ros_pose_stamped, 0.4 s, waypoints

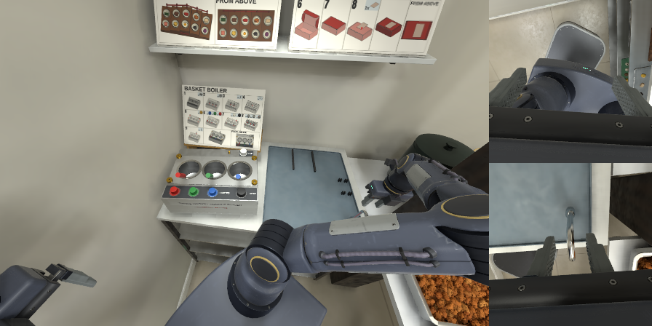R -103 -620 177, 5 -5 -100, -82 -58 -1, 38. L 248 156 383, 0 0 -100, 34 -94 0, 110. Base. Head -47 48. Camera 22 -59 767, 46 -49 -74, -73 -68 0
right_pose: {position: {x: -0.1034, y: -0.6204, z: 0.1772}, orientation: {x: 0.887, y: -0.459, z: 0.033, w: 0.012}}
right_gripper: {position: 0.0383}
left_pose: {position: {x: 0.2485, y: 0.1561, z: 0.3834}, orientation: {x: 0.985, y: 0.172, z: 0.002, w: 0.001}}
left_gripper: {position: 0.1100}
base: {forward: 0.0000, left: 0.0000, turn_left: 0.000}
head: {pan: -0.819, tilt: 0.839}

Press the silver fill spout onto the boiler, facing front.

right_pose: {position: {x: -0.1021, y: -0.6215, z: 0.1676}, orientation: {x: 0.887, y: -0.460, z: 0.033, w: 0.015}}
left_pose: {position: {x: 0.2489, y: 0.1562, z: 0.3833}, orientation: {x: 0.985, y: 0.172, z: 0.001, w: 0.001}}
base: {forward: 0.0001, left: 0.0000, turn_left: 0.000}
